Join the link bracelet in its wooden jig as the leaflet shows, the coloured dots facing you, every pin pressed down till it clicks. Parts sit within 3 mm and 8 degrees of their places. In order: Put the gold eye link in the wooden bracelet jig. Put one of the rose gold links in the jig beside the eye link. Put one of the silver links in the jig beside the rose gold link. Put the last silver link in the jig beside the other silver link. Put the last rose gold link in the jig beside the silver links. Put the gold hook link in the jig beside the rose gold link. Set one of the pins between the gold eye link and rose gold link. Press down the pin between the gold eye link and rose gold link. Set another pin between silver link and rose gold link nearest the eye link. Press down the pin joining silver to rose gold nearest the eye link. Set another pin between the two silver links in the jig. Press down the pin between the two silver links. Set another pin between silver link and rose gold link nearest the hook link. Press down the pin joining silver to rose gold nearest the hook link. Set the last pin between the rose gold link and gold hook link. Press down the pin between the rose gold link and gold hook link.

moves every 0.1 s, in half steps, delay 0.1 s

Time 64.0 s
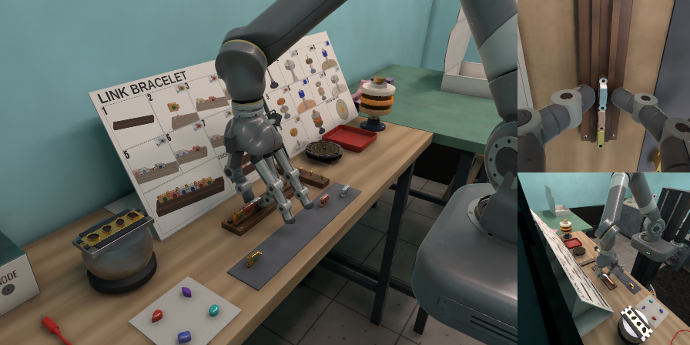C528 R497608421507600495578491438016t500479676i530606671m500518678r470602673e573483422

R500498500i500505496r500513490
R500482500i500505496r500509493
R504466500i500505496
R521466506i500505496r500502498
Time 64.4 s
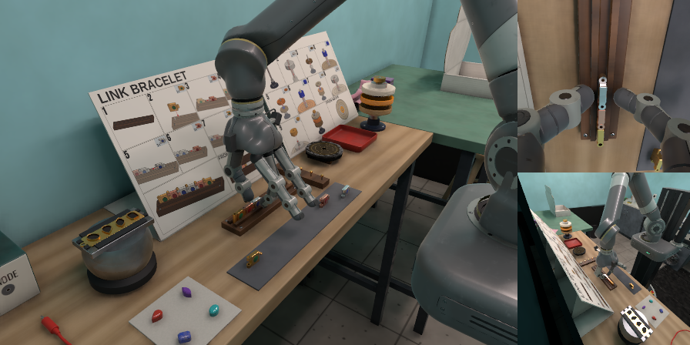C528 R497606421507600495578491438019t500478676i530616665m500521678r470622659e574482421

R541474513500498500500i500505496
R564486521i500505495
R581496528498498500500i500505496
R581500528498496500500i500505496
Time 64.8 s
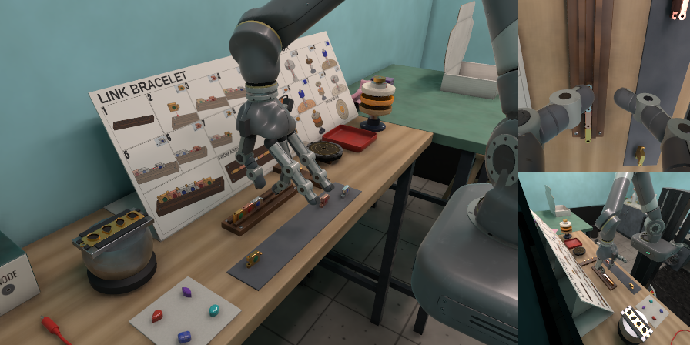C528 R506601424507600496579492439019t500478676i530621661m500521678r470624657e583477416

R574500525i500503497e555492490
R570500522498498498500i500503497e567508514
R572500524498498498500e581522529
R571500526i500501499e590532537
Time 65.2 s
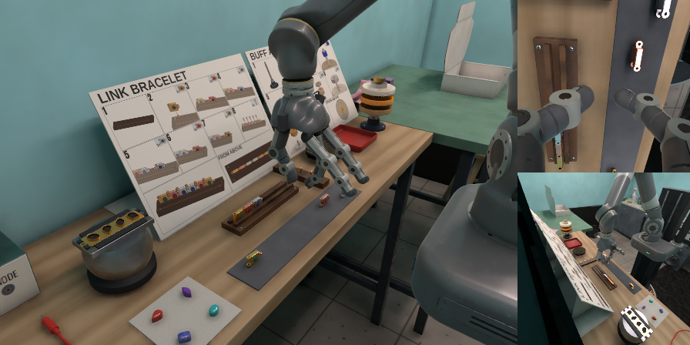C528 R521601429507600495580491440019t500478676i530623658m500521678r470624657e597475414

R570502524500498498500e594542541
R568504522498496498500e597556545
R564508521e597570547
R554514518e585576546
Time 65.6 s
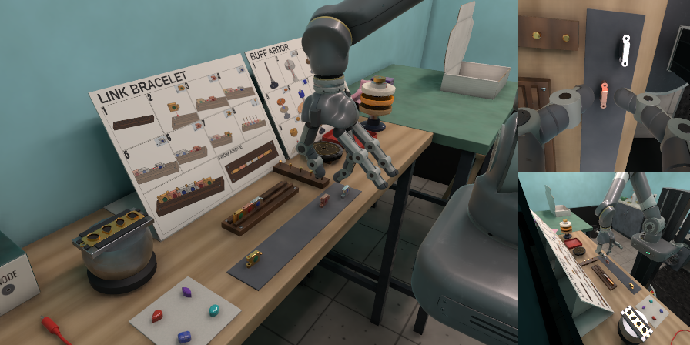C528 R538601435507600494581491443019t500478676i530624657m500521678r470624657e618484423

R541518513e566574542
R521512506e531546526
Re505514511
hold
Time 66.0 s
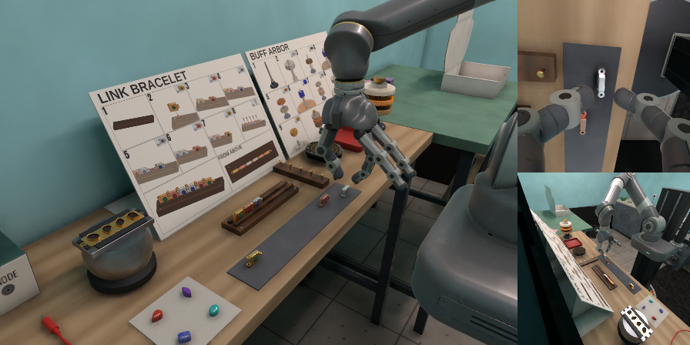C528 R548604438507600494581490443019t500478676i530624657m500521678r470624657e634499430

R498500500500498498500
R500500500
hold
R500506498
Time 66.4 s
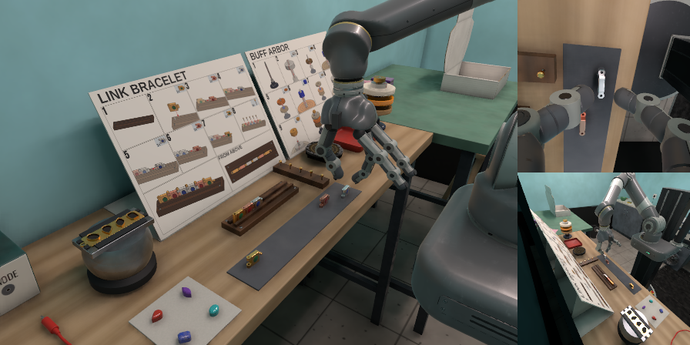C528 R548604438508599494582489443019t500478676i530624657m500521678r470624657e633499431

R500526500
R500540500
R500532500
R500516500
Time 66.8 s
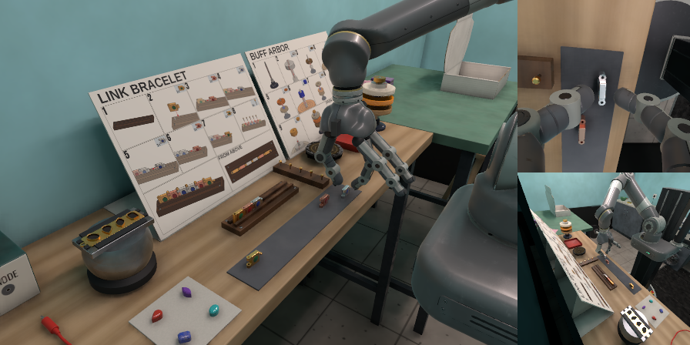C528 R548609438509599494582489443019t500478676i530625657m500521678r470624657e632500433

hold
hold
Rt500501500m500498500
Rt500504500m500495500
Rm500495500
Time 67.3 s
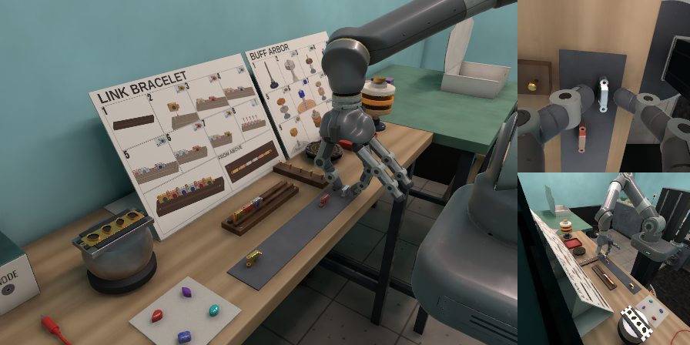C528 R548611438509599494582489443019t500478676i530625657m500520678r470624657e631501434

Rt500504501m500495500
Rt500504501m500494500
Rt500505500m500495500
Rt500506500m500494500
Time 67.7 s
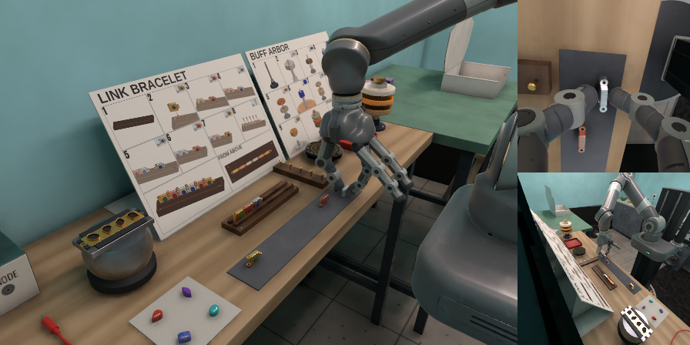C528 R548611438509599494582489443010t500482676i530625657m500515678r470624657e631501434

Rt500502499m500498499
Rt500504498i500498502m500492496r500498502
Rt500507497i500493506m500487494r500493506
Rt500509496i500493506m500486494r500493506
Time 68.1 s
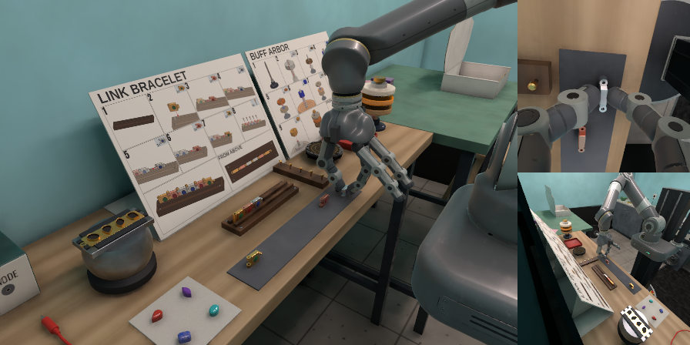C528 R548611438509599494582489443004t500485676i530624657m500512678r470624657e631501434

R500486500i500492506r500492506
R498464498i500492506r500492506
R484452496i500492506m500486494r500492506e497486488
R464454494500502500500i500492505r500492505e478488501
